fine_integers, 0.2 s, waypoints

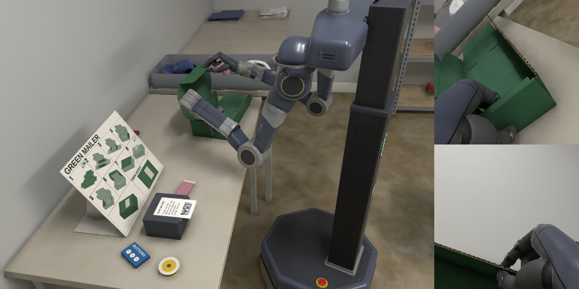R 576 -64 240, 71 65 -29, 32 6 94, 0, tips 16 45 122, 17 59 125, 6 45 62, -11 44 56, -22 42 51. L 469 97 32, 1 -1 -100, -15 99 -2, 3, tips 16 -45 121, 21 -63 125, 4 -63 124, -13 -63 121, -27 -63 108. Base. Camera -253 1124 812, 47 -69 -56, -85 -52 -8
57627,-6381,23995,10785,19743,15868,0,1619,4455,12161,1655,5862,12469,643,4485,6233,-1062,4361,5583,-2202,4155,5095,46940,9748,3194,-2350,31196,-222,312,1617,-4504,12118,2051,-6317,12492,440,-6313,12443,-1278,-6278,12074,-2718,-6296,10843,0,0,0

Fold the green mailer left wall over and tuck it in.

58076,-6150,23371,10545,19516,15977,0,1701,4915,11963,1801,4782,12109,637,4465,6315,-1072,4363,5548,-2118,4070,5101,46832,9742,2173,-2398,31332,-80,39,1841,-6898,10793,1998,-4497,11802,416,-5562,12187,-1247,-5941,11985,-2716,-6259,10837,-11,0,-5
